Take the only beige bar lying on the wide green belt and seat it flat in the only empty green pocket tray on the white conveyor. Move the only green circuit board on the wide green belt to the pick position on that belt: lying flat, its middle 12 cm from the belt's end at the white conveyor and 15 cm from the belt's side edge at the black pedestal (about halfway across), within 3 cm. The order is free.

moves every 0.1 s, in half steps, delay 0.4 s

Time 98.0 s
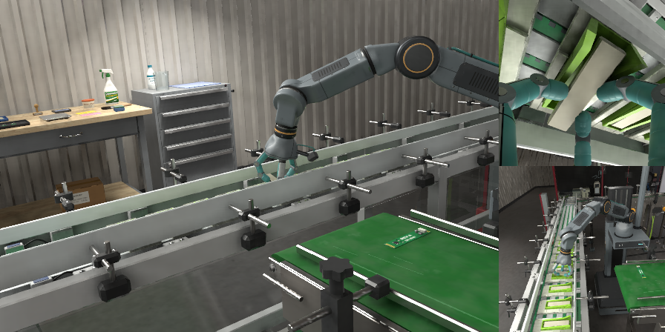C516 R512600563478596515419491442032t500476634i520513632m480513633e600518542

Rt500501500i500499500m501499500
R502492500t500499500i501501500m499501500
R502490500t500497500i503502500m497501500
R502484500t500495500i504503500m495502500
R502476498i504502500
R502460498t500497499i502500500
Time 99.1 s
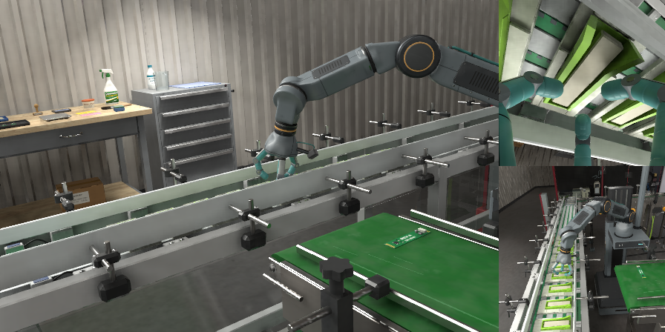C516 R512597563478596516419491442042t500471634i525516633m476515633e600517542

R505484497
hold
hold
hold
R509490486500498500500t500497501i503502501m497501501
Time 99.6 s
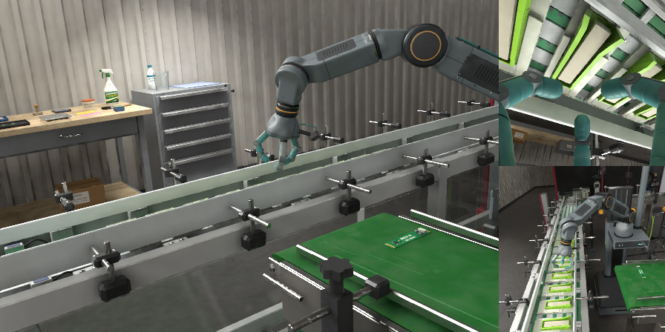C516 R513585562478596516419491442043t500470633i525515633m475515633e604511541

R520484468500492498500
R533474444503482495500
R544470426504470491500
R553466412505462489500
R559466405505456487500
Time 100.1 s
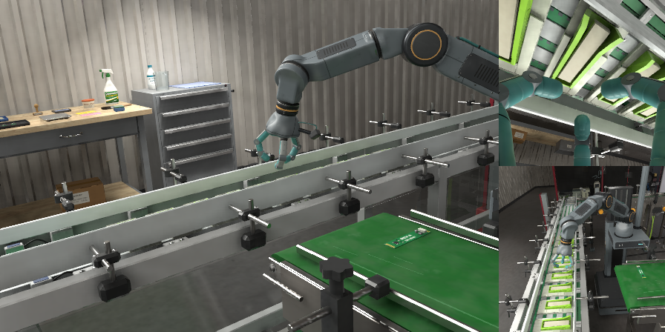C516 R513584561478596515419491442044t500470633i526515633m474515633e604511541

R562470399503454486500
R562476397503454486500
R562482397503454486500
R562486397503454486500
R562492397503454488500
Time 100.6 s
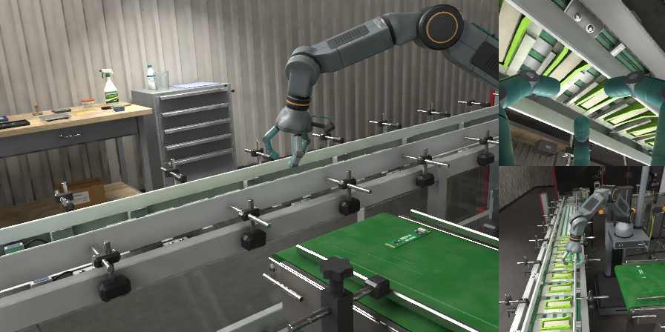C516 R521579548480597514431496428049t500467634i528517634m472516634e610501534

R560496397501454488500
R561498395501454488500
R561500393501452488500
R563500393501452488500
R563502393500452490500
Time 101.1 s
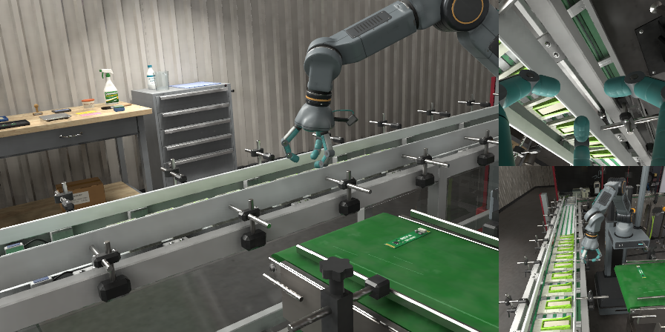C516 R533576528484598511457503410049t500467634i528517634m472516634e618492525

R561504395500454490500
R561506395498454489500
R562512397498452489500
R562516397498452489500
R562522397498452491500
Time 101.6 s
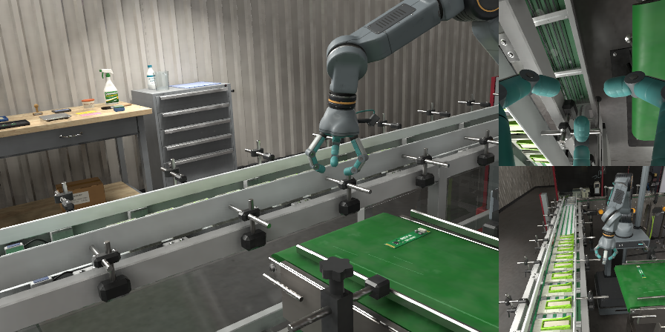C516 R545576507489599508488506401049t500467634i528517634m472516634e624487516

R560526399498452491500
R560532401496452491500
R559538403496454491500
R556540406496454491500
R553540414495458493500
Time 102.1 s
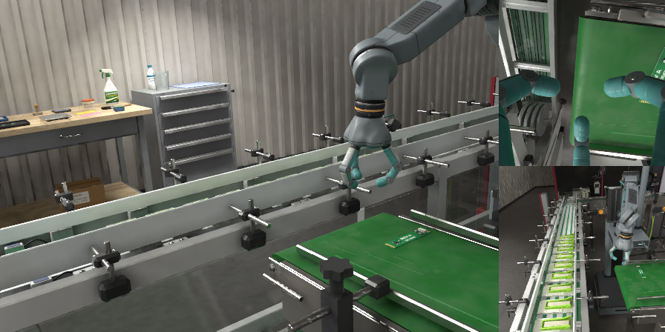C516 R557579486493600505521506402049t500467634i528517634m472516634e629485507

R543536428497470495500
R535530444497482497500
R523518464
R512508482
hold
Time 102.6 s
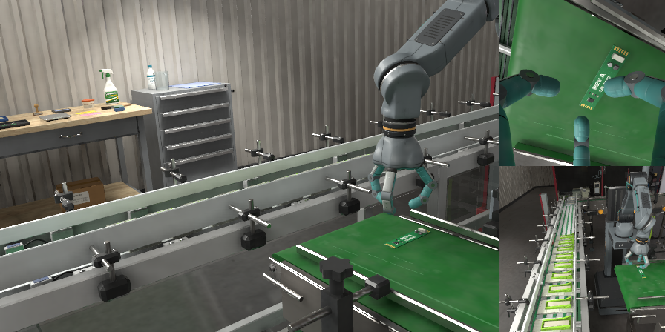C516 R568586467498600501550502413049t500467634i528517634m472516634e631486498

hold
hold
hold
hold
hold
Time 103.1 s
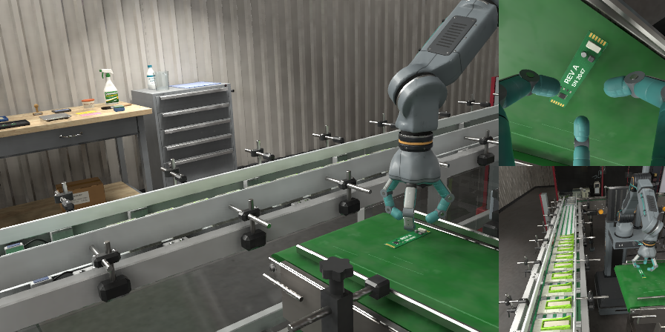C516 R573590460499600500557501418049t500467634i528517634m472516634e631488494

R499498504
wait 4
R502514502
R502530502
R501542504500502500500
R499544504
R501538504
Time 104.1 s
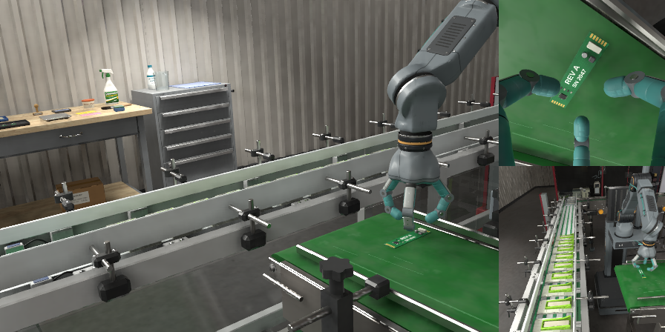C516 R573590460499600500557500418049t500467634i528517634m472516634e631488495

R501530504
R502518502
hold
hold
Ri501500501
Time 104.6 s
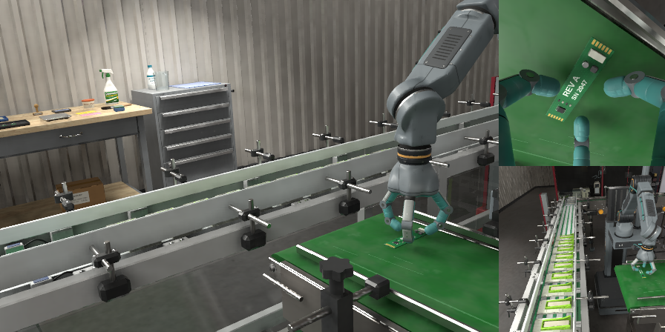C516 R573597460499600500556500417049t500467634i528517634m472516634e629490493

Rm499501501
hold
Rt500506499i495497499m505498499
Rt500511499i490494499m510494499
hold
Rt500507500i491495500
Rt500501500i496497500m500499500
Ri498497499m501499499
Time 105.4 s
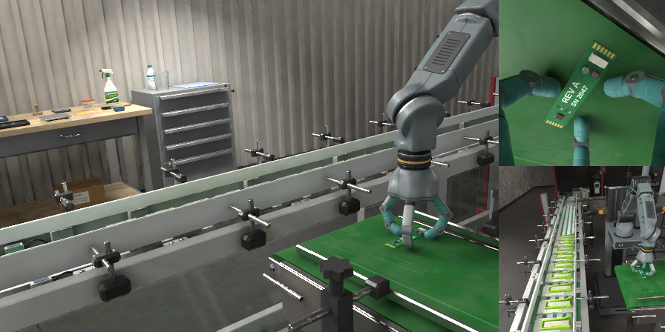C516 R573599461499600500556500417048t500468634i528516633m472516633e628491493

Rt500503498i498497498m503497498
Ri497496497m505496497
Rt500504498
Ri498496498m503496498
Rm501496499
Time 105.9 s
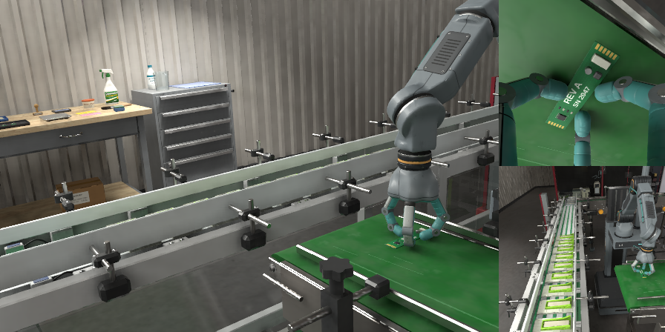C516 R573599461499600500556500417031t500475633i519513633m480513633e628491493

hold
hold
R500494502
R500486502
R500478502
R502472502m502497499
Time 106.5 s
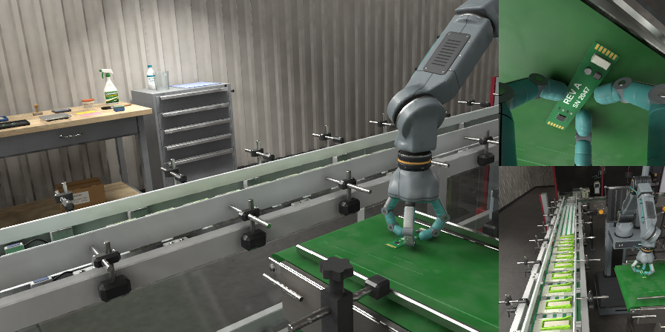C516 R573599461499600500556501417029t500475633i517512632m483513632e628491493

R502468500
R500466500
R500474500
hold
hold
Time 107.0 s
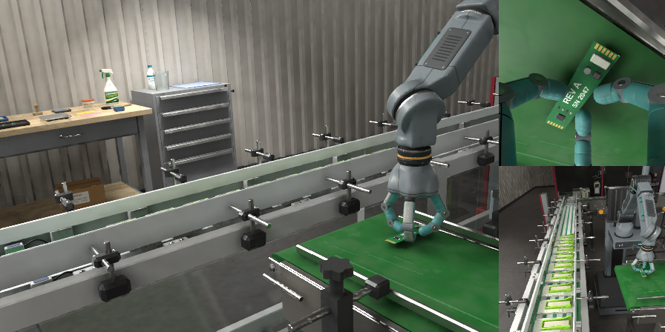C516 R573597461499600500556500417029t500475633i517512632m483512632e629490494

hold
hold
R484496496
R465496490
R441496480
R422496474
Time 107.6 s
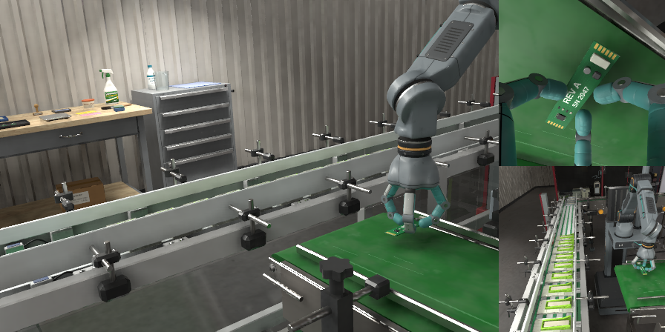C516 R573593461499600500556500417029t500475633i517512632m483512632e630489494

R416500471
R416506473
R430514476
R445520481
R464524488
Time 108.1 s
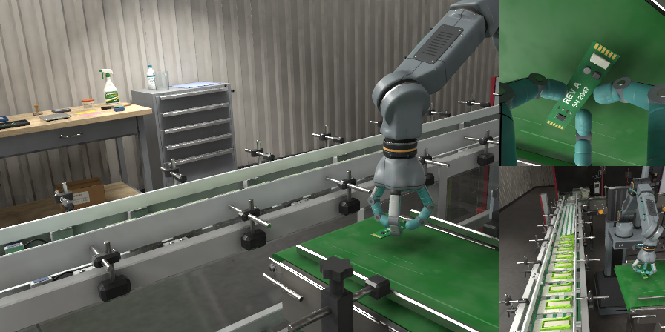C516 R564592457499600500556500417028t500475633i517512632m483512632e626493493

R479526495
R490524500
R496520501
hold
hold
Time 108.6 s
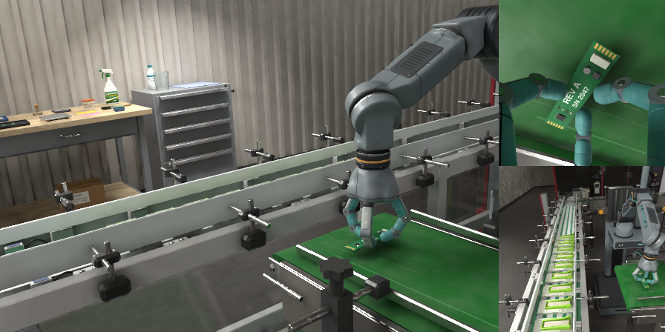C516 R552595453500600500556500417028t500475633i517512632m483512632e617505489

R502502500
hold
hold
Rt500503498i499498499m500498499
Rt500501500i500499500m500499500
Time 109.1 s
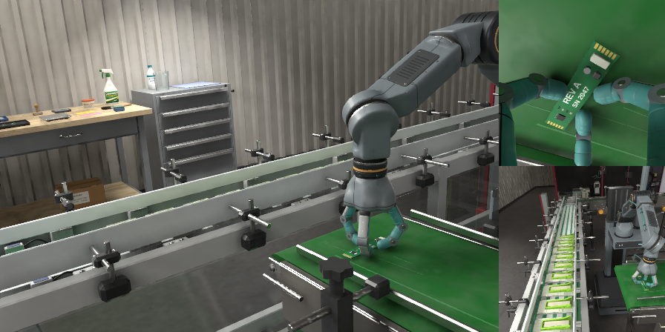C516 R551599453499600500556500417028t500475633i517512632m483512632e615508488

Rt500499500i501501500m499501500
Rt500497500i503502500m497502500
Rt500494500i505503500m495503500
Rt500489502i510505502m490505502
Rt500490502i509503502m491504502
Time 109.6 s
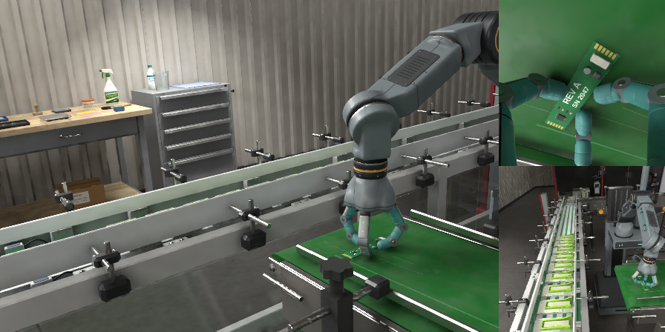C516 R551599453499600500556500417029t500475633i517512632m483512632e615508488

Rt500491503m493502502
Rt500494502i504501501m495501501
Ri503501501
R500500502m497500501
R500494502t500498501i502501501
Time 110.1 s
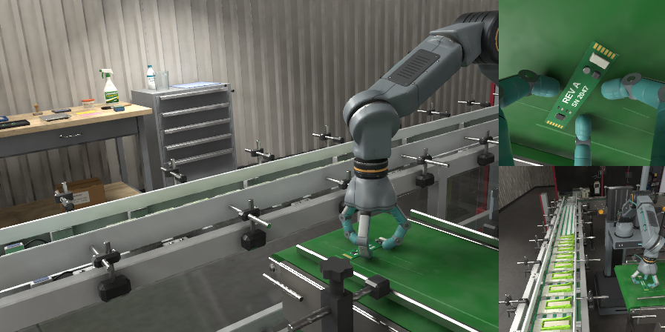C516 R551599453499600500556500417047t500466633i526516633m474516633e615508488

R500484502t500499501i502501501
R500466502t500500501
R502444502t500503500i499500500m501500500
R507420506t500504499
R514404511
R521396515
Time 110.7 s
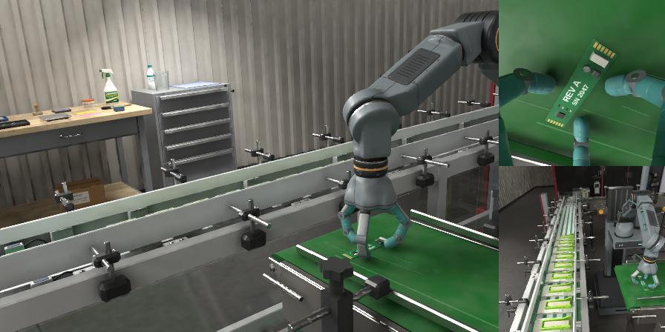C516 R551598453499600500556500417055t500462635i530517634m470516634e615508488

R527402518t500501500
R521430515
R514460509
hold
hold
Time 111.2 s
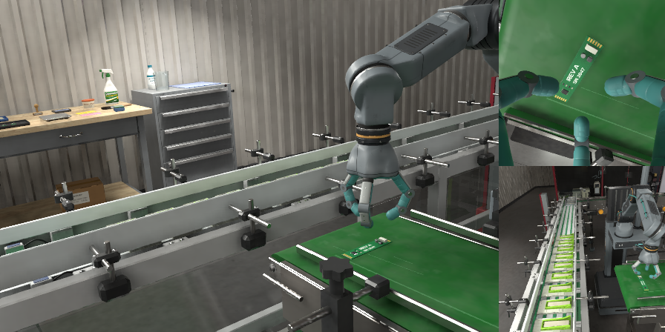C516 R553582454499600500556500417051t500466634i529517634m471516634e619501491

hold
hold
hold
hold
hold
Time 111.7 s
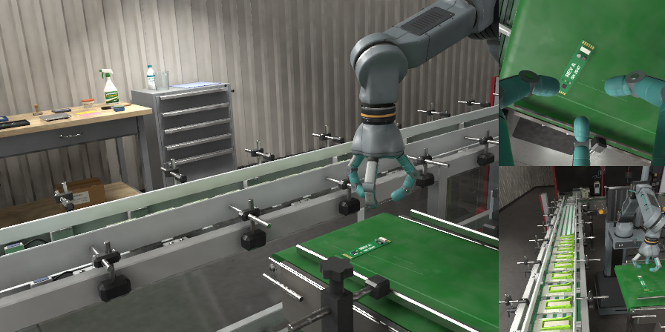C516 R555576456499600500556500417051t500467634i529517634m471516634e622496493

hold
hold
hold
hold
hold
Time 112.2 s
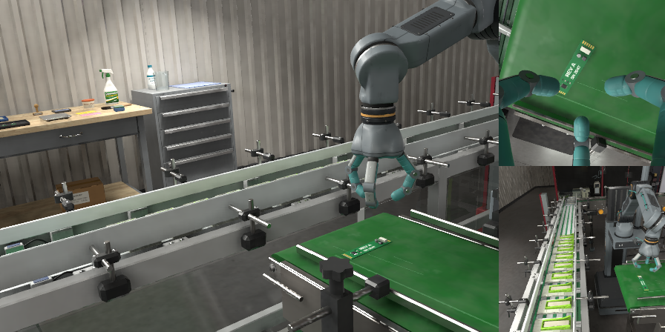C516 R555576456499600500556500417051t500467634i529517634m471516634e622496492

hold
hold
hold
hold
hold
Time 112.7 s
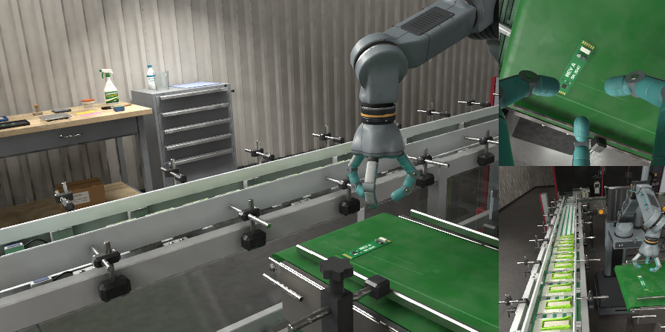C516 R555576456499600500556500417051t500467634i529517634m471516634e622496492

done
